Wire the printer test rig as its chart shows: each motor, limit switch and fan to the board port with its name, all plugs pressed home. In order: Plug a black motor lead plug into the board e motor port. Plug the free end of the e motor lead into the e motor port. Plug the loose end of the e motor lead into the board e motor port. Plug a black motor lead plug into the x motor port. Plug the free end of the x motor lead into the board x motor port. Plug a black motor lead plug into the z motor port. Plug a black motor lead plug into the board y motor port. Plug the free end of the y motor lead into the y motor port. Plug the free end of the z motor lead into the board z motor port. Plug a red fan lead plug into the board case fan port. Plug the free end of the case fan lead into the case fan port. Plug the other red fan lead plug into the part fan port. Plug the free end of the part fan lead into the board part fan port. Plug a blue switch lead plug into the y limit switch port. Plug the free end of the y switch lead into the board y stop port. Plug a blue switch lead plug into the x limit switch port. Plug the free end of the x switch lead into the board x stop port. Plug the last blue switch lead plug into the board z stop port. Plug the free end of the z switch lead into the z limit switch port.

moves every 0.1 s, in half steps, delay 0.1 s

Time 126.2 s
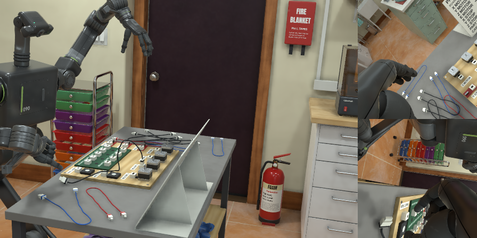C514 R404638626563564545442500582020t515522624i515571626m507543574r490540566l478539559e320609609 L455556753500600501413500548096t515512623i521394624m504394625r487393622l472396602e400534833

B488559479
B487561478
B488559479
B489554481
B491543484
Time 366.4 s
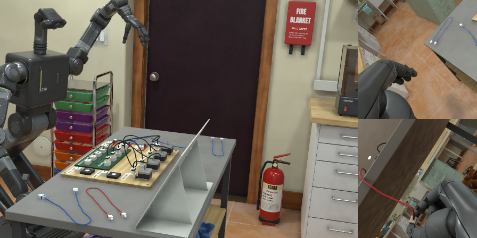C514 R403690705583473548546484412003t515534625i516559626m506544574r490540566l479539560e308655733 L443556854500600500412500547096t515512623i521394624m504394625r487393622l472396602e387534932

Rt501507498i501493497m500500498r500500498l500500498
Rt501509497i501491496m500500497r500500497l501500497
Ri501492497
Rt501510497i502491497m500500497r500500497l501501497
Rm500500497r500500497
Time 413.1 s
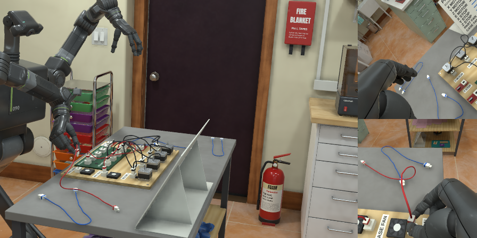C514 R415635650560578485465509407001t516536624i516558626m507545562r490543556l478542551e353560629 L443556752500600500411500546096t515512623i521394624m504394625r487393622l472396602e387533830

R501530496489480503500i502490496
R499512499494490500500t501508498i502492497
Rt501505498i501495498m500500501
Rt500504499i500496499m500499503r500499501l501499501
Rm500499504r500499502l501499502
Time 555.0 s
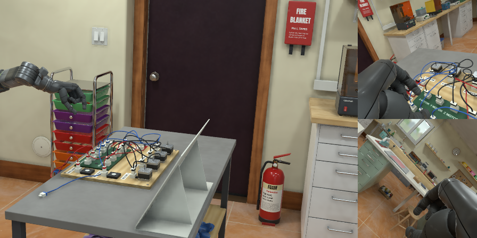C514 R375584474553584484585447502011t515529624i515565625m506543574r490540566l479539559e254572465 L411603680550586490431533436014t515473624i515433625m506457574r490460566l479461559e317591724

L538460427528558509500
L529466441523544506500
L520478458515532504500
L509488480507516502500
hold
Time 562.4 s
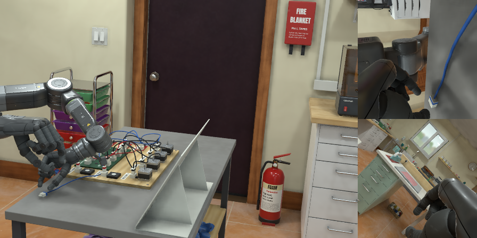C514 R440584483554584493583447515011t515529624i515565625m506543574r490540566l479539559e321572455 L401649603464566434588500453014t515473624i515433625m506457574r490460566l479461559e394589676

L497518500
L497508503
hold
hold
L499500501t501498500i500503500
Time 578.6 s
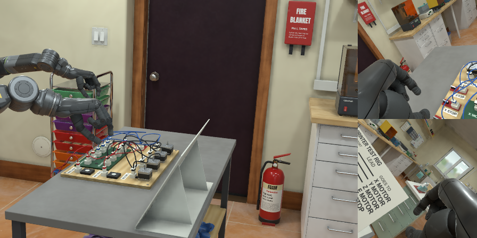C514 R457584535554584508576447537011t515529624i515565625m506543574r490540566l479539559e351572476 L418597719540592500422534447014t515474624i515432625m506457573r490460566l478461559e307580737

L526430447528552517500
L520444458520542514500
L515460472513530510500
L506480486
L500494494501506501500
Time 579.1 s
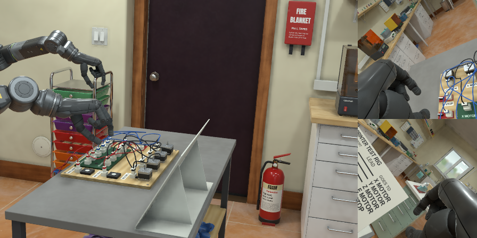C514 R458584535554584508576447537011t515529624i515565625m506543574r490540566l479539559e351572476 L423584709529596505406529484014t515474624i515432625m506457574r490460566l478461560e315568732

L497498500
L497498503
hold
hold
hold
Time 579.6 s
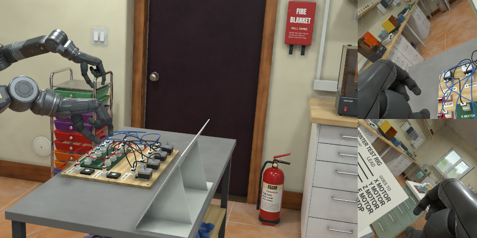C514 R458584535554584508576447537011t515529624i515565625m506543574r490540566l479539559e351572476 L423584709529596504405529486014t515474624i515432625m506457574r490460566l478461560e316568732

hold
hold
hold
hold
hold
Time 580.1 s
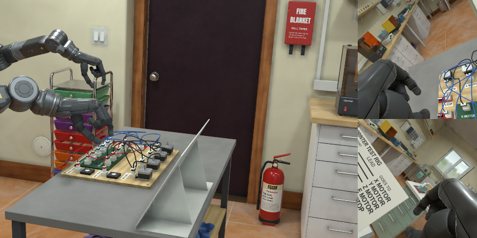C514 R458584535554584508576447537011t515529624i515565625m506543574r490540566l479539559e351572476 L423584709529596504405529486014t515474624i515432625m506457574r490460566l478461560e316568732

done
